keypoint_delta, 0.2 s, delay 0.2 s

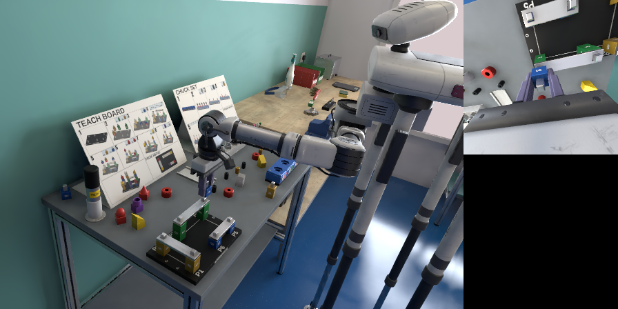R -13 573 836, -1 100 0, -50 0 -87, 27. Base. Camera 1579, 6 47 88, 99 -12 0

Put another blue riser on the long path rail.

R496508503489500474516500520 B500500500
